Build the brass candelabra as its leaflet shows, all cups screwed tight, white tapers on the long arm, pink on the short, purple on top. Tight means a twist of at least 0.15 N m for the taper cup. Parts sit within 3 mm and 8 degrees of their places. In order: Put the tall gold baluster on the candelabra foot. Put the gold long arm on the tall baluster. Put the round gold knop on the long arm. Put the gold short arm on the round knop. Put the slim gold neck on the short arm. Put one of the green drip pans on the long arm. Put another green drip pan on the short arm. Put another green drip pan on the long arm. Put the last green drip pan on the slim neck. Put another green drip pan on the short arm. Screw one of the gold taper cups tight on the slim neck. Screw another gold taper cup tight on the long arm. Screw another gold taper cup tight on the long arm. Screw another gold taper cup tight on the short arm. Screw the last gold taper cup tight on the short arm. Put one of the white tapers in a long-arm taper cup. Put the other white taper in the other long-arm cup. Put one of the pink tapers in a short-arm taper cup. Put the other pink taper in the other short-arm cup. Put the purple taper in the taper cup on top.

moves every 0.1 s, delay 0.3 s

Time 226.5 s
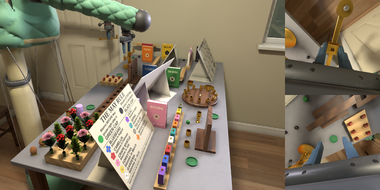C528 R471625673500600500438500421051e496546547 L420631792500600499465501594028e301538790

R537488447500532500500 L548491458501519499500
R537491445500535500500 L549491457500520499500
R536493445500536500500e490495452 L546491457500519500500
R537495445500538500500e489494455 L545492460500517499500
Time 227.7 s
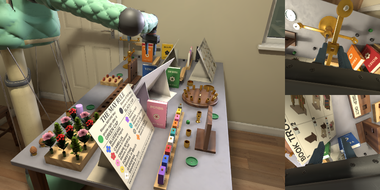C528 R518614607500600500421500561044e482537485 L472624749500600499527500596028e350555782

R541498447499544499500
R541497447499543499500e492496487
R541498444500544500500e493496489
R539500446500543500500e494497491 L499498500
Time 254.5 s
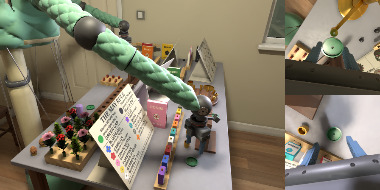C528 R558666440500600500548501412071e451541448 L463640709500600500597500523054e360557778

R498529499 L497504510
R499520500 L495510518
R498512500 L494513518
R498506502 L495513512
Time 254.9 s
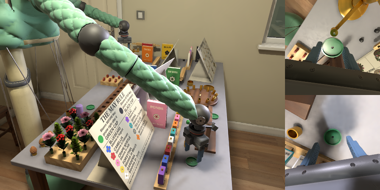C528 R557678438499600501548501412071e454549454 L463640709500600500597500523054e360557778

R498501500 L497509506
L498505502e507500498
Le508500498
hold
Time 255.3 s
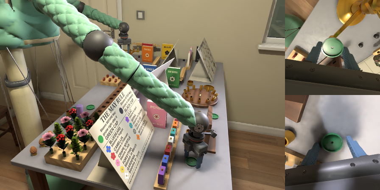C528 R557685438500600501548501412071e456555458 L461645716500600500597500523054e356558779

hold
R498497501500500499474
R498497501
hold
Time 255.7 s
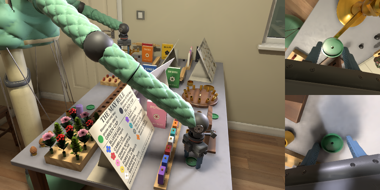C528 R557686438500600501548501412071e456556458 L461647716500600500597500523054e356558779

hold
hold
hold
hold
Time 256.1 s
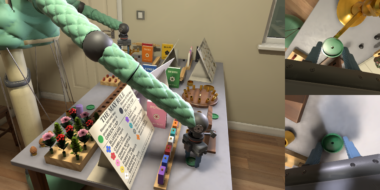C528 R557686438500600501548500412053e455555458 L461646716500600500597500523054e356558779

hold
hold
hold
R498497500
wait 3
L499499500
L498500499
L498502499
L498505500
L498507501
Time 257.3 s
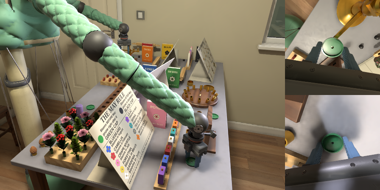C528 R557686438500600501548500412053e455555457 L461646716500600500597500523054e356558779

L498507500
L499504500
hold
hold
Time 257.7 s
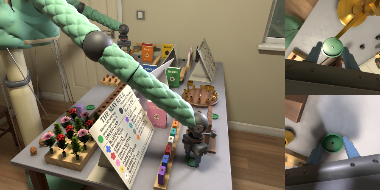C528 R557686438500600501548500412053e455555457 L461649715500600500597500523054e356559779

hold
hold
L499500501499500500515
hold
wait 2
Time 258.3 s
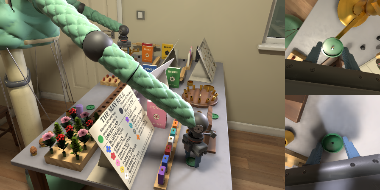C528 R557686438500600501548500412053e455555457 L461650715500600500597500523054e356559778

R498495500 L498497500
R498485500 L498491499500501499500
R498472501 L497484497500502499500
R498462506500496500500 L493480487500506500500
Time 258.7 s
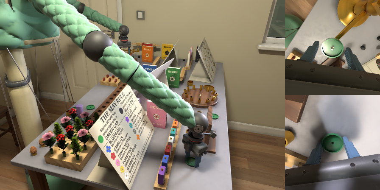C528 R557685438500600501548500412053e455555457 L461650715500600499597500523069e356560778

R497458515500489500500 L487482474500511500500
R496455528500478500500 L480488458500518500500
R496452540500468500500 L475494447500523500500
R497452547500461501500 L475499442500526500500e524507488
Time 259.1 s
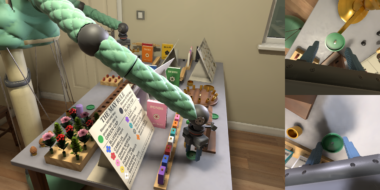C528 R557675439500600500552500414053e453548451 L460644712500600499599500517069e356558779

R497453549500458501500 L476502441500528500500e529508485
R497456549500459501500 L476504441500531500500e530510483
R496459545500462500500 L474505440500533500500e531512481
R496464541501469500500 L472506439500535500500e535511478
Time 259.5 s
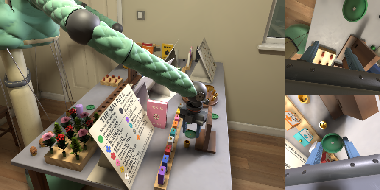C528 R556653458500600500589500455053e447532442 L449643686500600500598500478069e363560776

R496469534501477500500 L472507439500536500500
R497477526500486500500 L473506440500536500500
R497484517500491500500 L474505439500537501500
R498491509 L475505439500538500500
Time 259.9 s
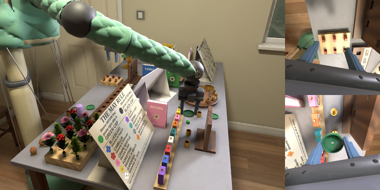C528 R555640473500600500600500495053e445528440 L440645664500600500579500439069e372563770

L475506438499539500500
L475506440499538500500
L474505439500538500500
R498497501 L473504438500538500500
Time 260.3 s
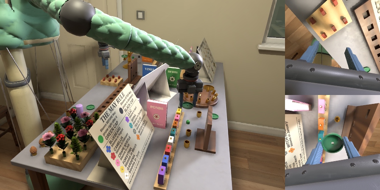C528 R554635479500600500600500506053e445526439 L429648639500600500536500407069e389567758

L473504439500537500500
L472505438500537500500
L473505439500536500500
L473506440499535500500
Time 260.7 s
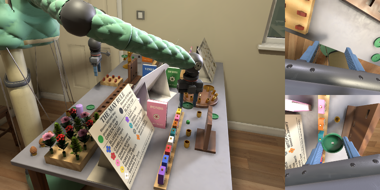C528 R554635479500600500600500506053e445526439 L418651610500600500475500403069e412571733

L472507439499534501500
L472510440500533500500
L472510441500531500500
L474511445500527500500
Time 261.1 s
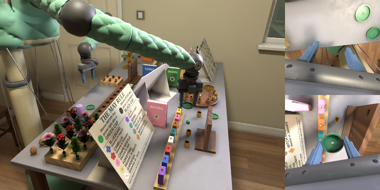C528 R554635479500600500600500506053e445526439 L407654584500600500431500428069e427572705

L477512449499523500500e507510440
L481513456499519500500e493525456
L487513467499514500500e487528469
L491512479500510500500e491517479
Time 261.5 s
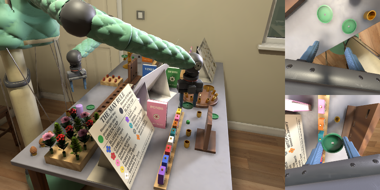C528 R554635479500600500600500506053e445526439 L397660560500600501408500461069e434574676

L495511488500507500500e497506484
L497506495
hold
hold
